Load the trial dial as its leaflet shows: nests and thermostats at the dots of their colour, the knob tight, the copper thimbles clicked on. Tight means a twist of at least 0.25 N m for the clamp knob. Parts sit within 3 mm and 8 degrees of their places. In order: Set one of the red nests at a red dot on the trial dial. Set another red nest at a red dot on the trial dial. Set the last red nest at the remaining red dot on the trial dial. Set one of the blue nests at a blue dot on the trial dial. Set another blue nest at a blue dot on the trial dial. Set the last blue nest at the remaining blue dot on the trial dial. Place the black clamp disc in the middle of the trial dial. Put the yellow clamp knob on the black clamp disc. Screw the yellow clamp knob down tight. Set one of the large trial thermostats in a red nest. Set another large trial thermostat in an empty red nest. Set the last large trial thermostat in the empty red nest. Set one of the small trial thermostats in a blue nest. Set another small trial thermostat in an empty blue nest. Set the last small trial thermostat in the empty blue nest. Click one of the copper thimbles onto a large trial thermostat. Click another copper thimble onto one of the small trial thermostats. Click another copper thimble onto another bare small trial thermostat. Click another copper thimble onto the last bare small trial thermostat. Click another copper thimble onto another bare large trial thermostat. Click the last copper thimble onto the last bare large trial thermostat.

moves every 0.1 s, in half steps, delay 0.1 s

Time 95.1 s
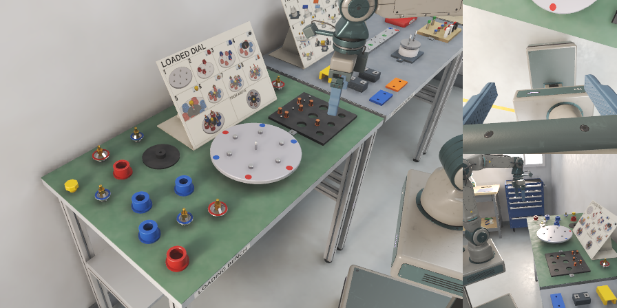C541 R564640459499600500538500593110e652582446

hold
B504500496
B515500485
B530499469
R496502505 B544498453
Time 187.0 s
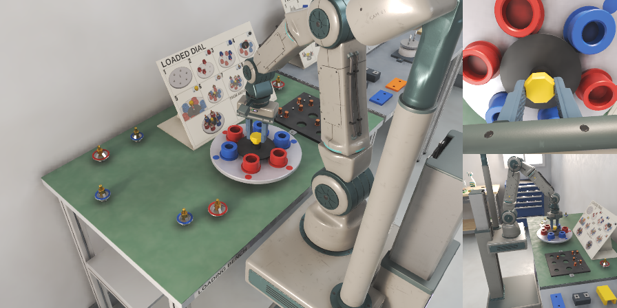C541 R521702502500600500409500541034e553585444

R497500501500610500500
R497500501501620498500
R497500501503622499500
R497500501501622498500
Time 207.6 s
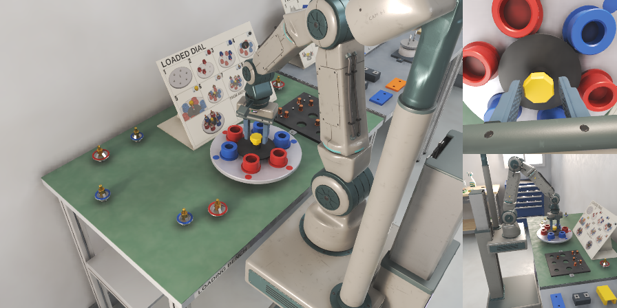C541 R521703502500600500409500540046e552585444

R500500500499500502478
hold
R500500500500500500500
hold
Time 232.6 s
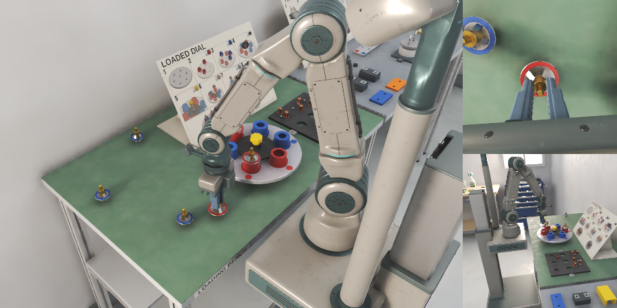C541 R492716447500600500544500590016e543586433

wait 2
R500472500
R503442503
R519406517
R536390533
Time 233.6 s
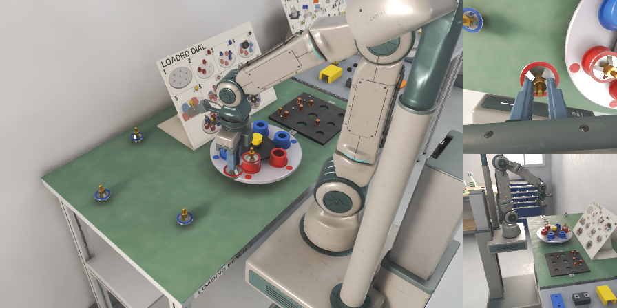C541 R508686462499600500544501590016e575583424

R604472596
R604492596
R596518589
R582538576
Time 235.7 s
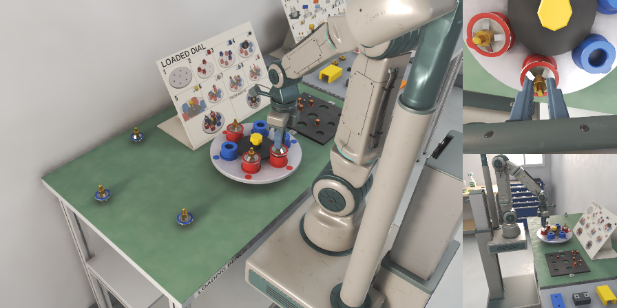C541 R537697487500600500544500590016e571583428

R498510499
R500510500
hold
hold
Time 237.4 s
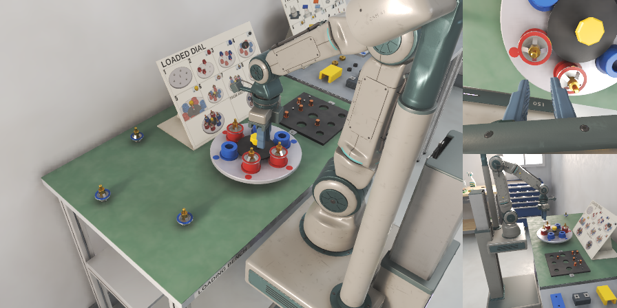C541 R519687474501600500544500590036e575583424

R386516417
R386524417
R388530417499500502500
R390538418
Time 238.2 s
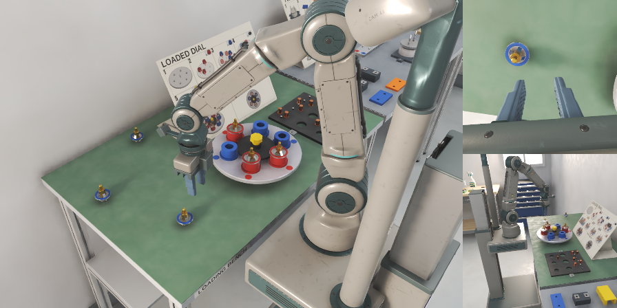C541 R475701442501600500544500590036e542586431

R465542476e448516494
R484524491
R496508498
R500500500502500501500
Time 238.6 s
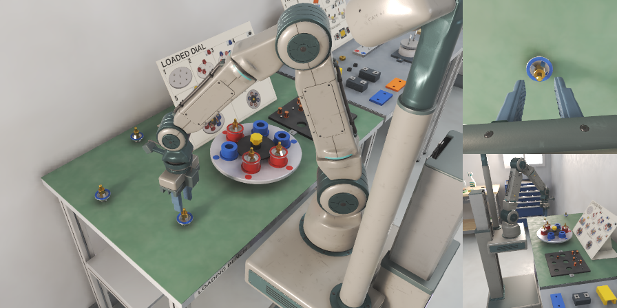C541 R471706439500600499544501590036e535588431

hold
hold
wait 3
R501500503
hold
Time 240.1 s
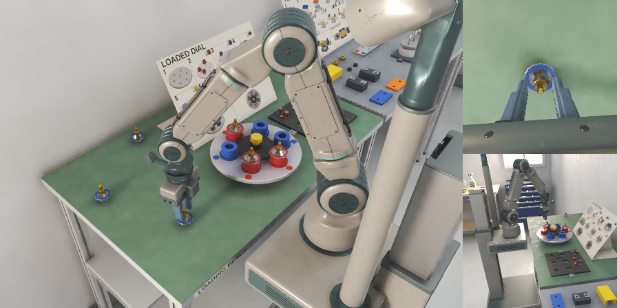C541 R471716438500600500544500590026e528591431

hold
hold
hold
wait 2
R501476503
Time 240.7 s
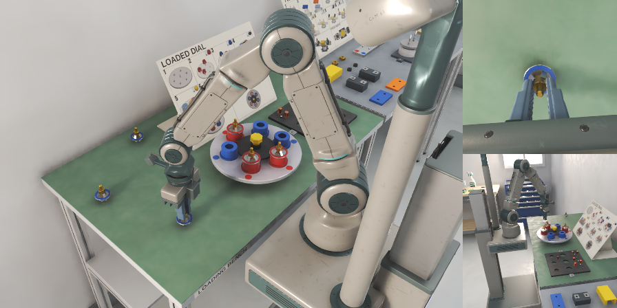C541 R471716438500600500544500590016e528591431

R504450511
R519428537
R536424566
R549432592
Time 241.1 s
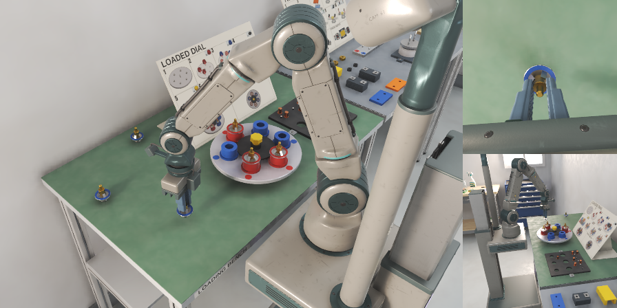C541 R473706443499600500544500590016e539587432

R555444603
R558458611
R559466614
R561474614
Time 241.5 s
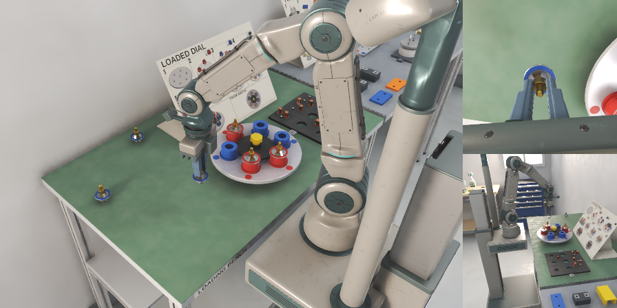C541 R485695464499600500544501590016e550584434

R561478614
R555486608501500498500
R548494594
R535504568
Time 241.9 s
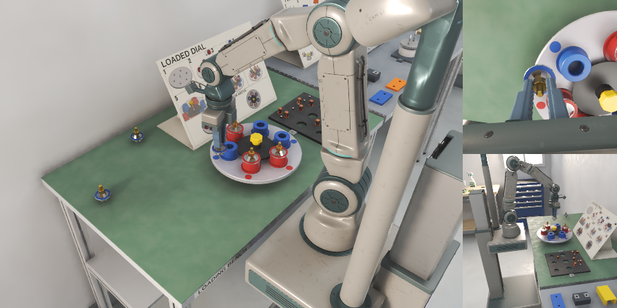C541 R497691487500600500544500590016e551585438

R524508545
R512508523
hold
hold
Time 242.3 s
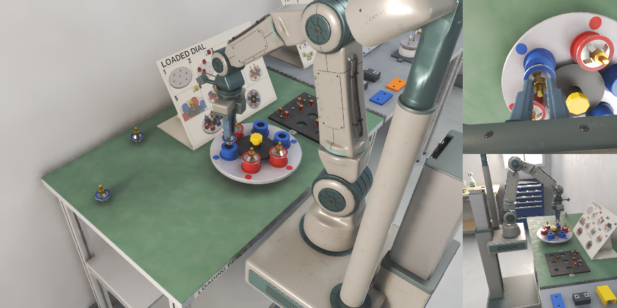C541 R501692495500600500544500590016e550585440

hold
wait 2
R499500497
hold
hold
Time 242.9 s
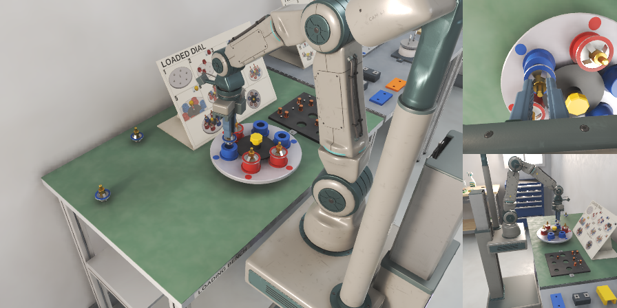C541 R501692495500600500544500590016e550585440

hold
R500502500
R500506500
R500510500
R500510500
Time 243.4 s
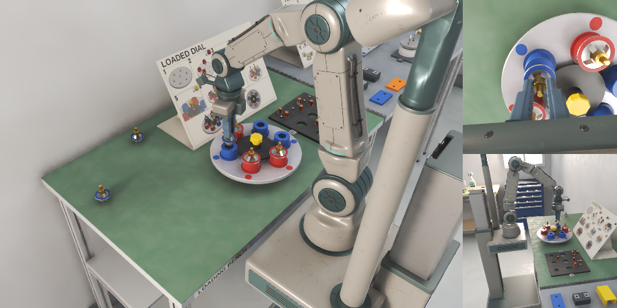C541 R501693495500600500544500590016e549585440

R500510500
R500510500
R500512500
R500510500
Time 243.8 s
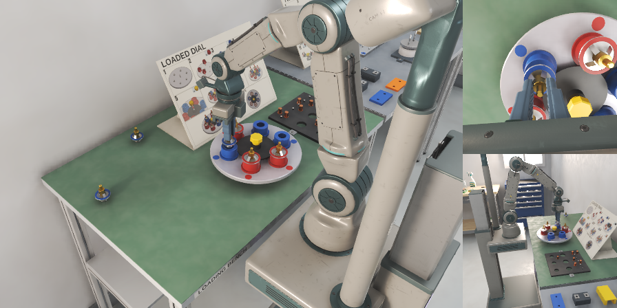C541 R501695495500600500544500590016e548586441

R500510500
R500510500
R500512500
R500512500
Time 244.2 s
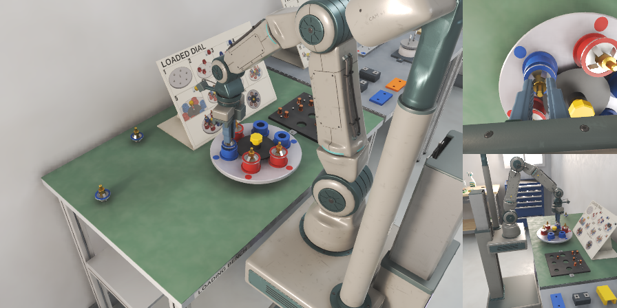C541 R501698495500600500544500590016e547586442

hold
R500504500
hold
hold
hold
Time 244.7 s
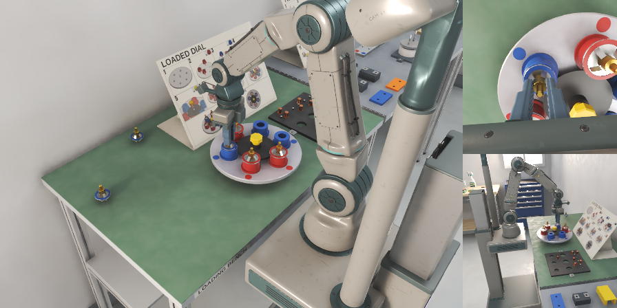C541 R501699495500600500544500590016e546586443

R500500500500500500510
hold
hold
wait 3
R500476500
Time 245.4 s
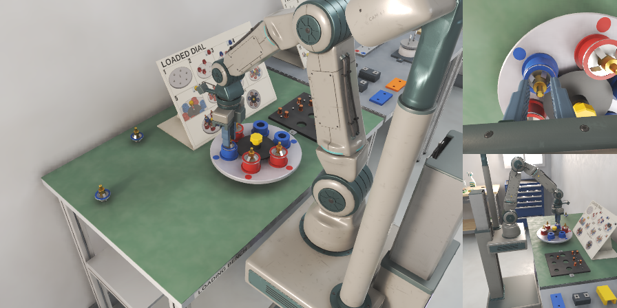C541 R501699495500600500544500590026e546586443

R493454497500500500510
R459442484
R420450469
R386468456
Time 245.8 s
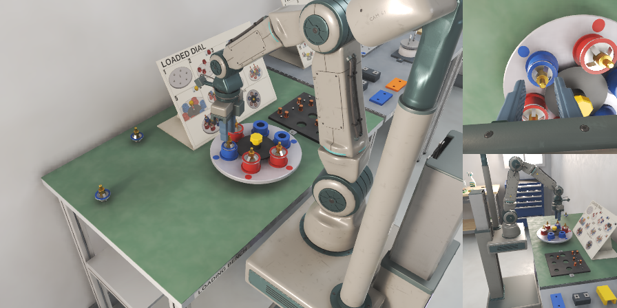C541 R496690493500600500544500590036e548585440

R375488451
R371502450
R370510449
R370516449
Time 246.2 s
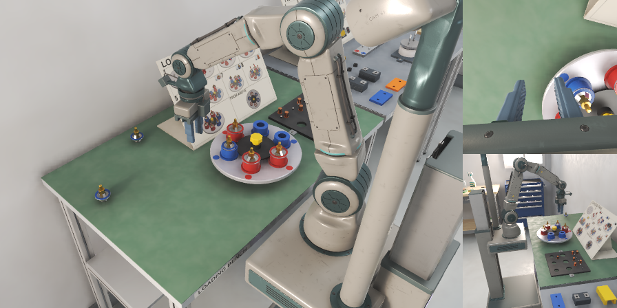C541 R470688483501600500544500590036e534590442

R371522450
R371526450e408546496
R371528450
R373534450
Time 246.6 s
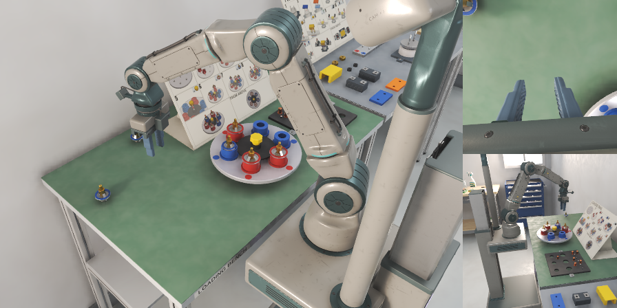C541 R444692473501600500544500590036e515599442

R377540452
R388544457
R403546461
R433542474
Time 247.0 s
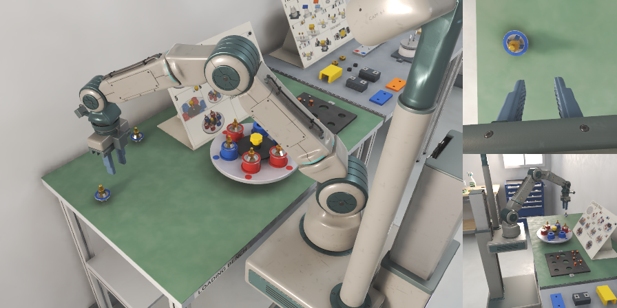C541 R419700463501600499544500590036e497614440

R460536487
R485520495
hold
hold
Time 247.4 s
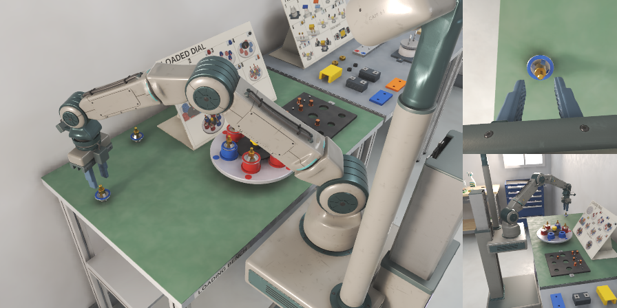C541 R412706460501600499544500590036e493620440

hold
hold
hold
R498524504
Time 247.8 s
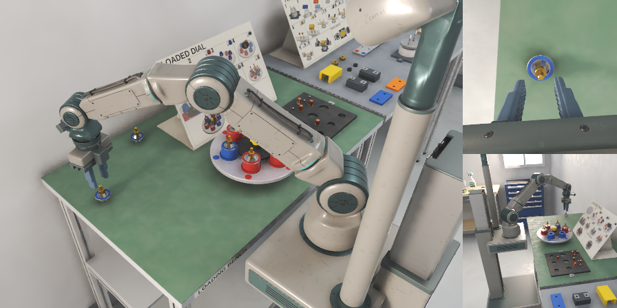C541 R412706460500600499544500590036e493619440

R496546505
R498552504
R499538502502500501490
R500518500
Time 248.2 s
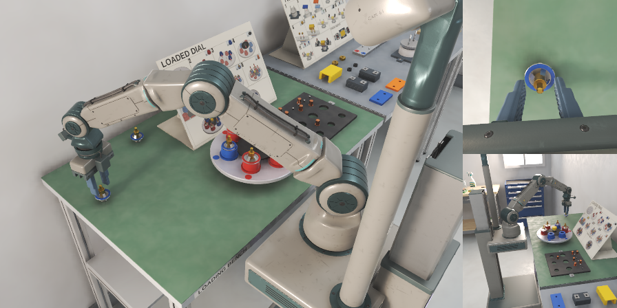C541 R411715461500600500544500590030e490623441

hold
R500500500
R502500501500500500474
hold
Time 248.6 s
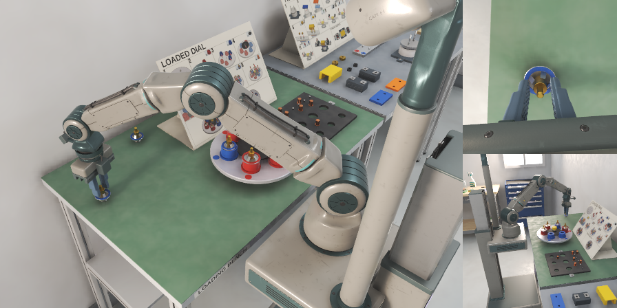C541 R411716461500600500544500590016e490623441

hold
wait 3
R509480504
R521460512
R552444530
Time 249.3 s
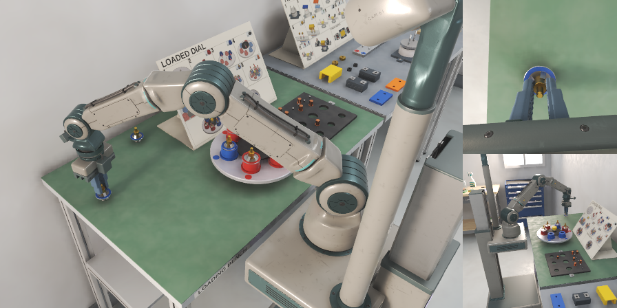C541 R413712462500600500544500590015e492620441

R583444545
R602446556498500499500
R609448559
R610452562
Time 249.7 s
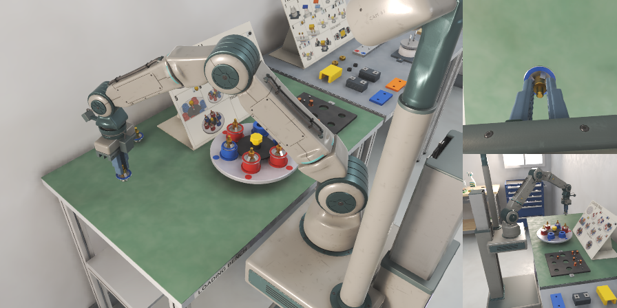C541 R432701472500600500544500590015e507606444

R610452562
R612454563
R612458563
R612460563
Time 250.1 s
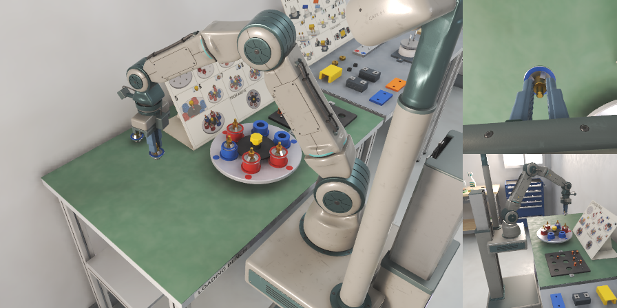C541 R455692485500600500544500590015e524595446

R612462563
R615464562
R615468562
R614470564
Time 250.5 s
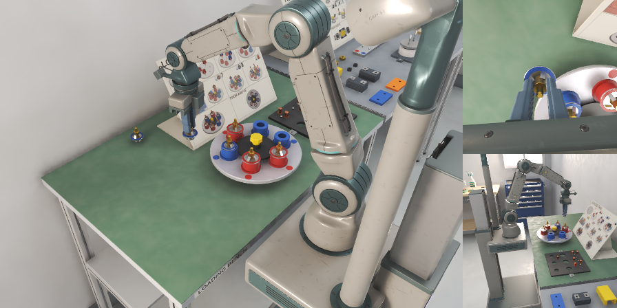C541 R478685497500600500544500590015e539589445

R614474564
R616480565500500500500
R616486565
R616496565
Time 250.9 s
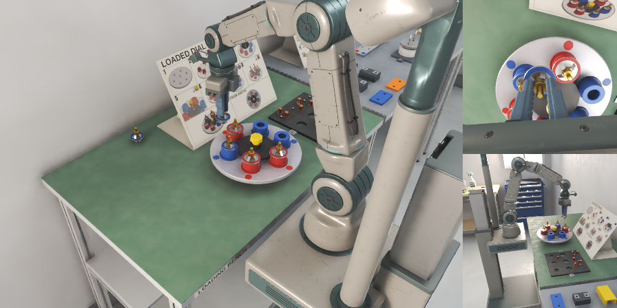C541 R502681510499600500544500590015e549586445

R612508563
R596532554
R575548542
R546552525
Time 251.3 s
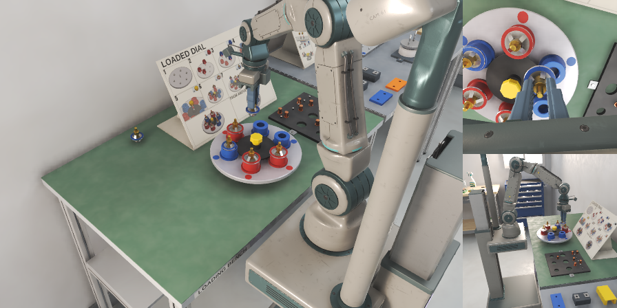C541 R522686521500600500544500590015e551586449

R521542512500500500500
R505524502
hold
R500500500
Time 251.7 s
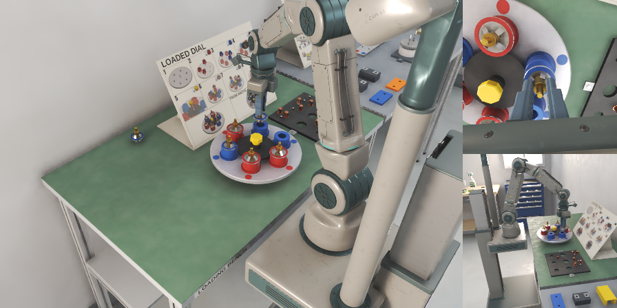C541 R525692523500600500544500590015e550587452

hold
R500500500
R501504498
R503508497
R503512497
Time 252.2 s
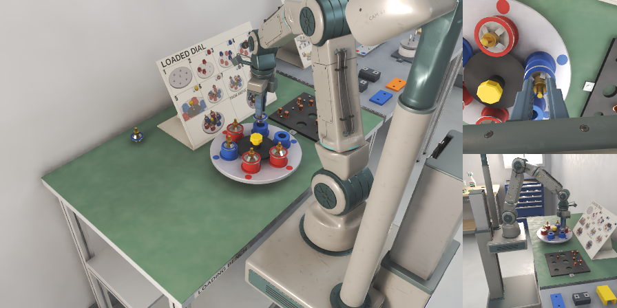C541 R525693523500600500544500590015e550587452

R503512499
R502512501
R500510500
R500510500
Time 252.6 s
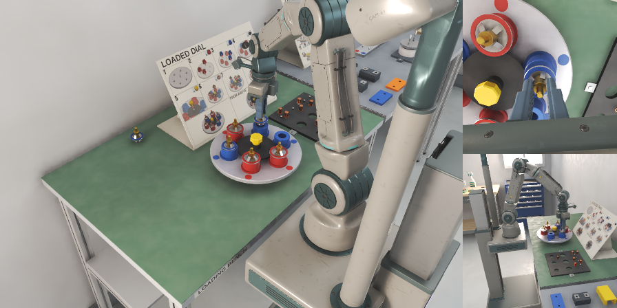C541 R526695522500600500544500590015e550588453

R501510498
R500512500
R500512500
R500510500
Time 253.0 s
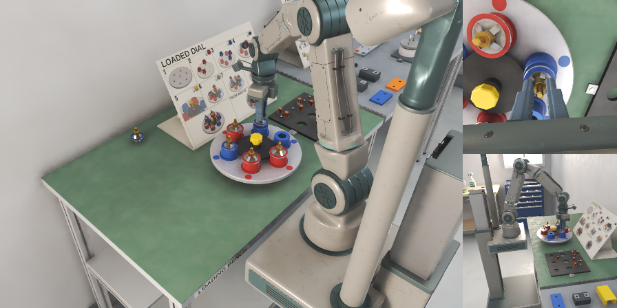C541 R526697522500600500544500590015e549588454

R500510500
hold
hold
hold
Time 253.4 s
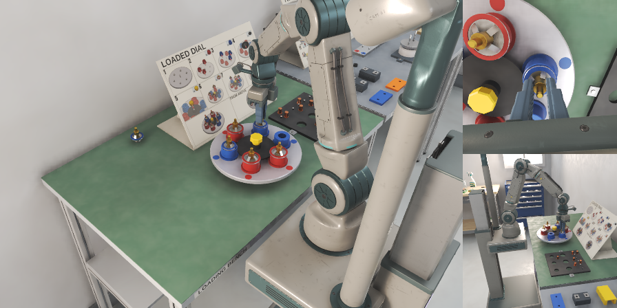C541 R526699522500600500544500590015e548589455

R500502500500500500511
hold
hold
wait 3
R500476500
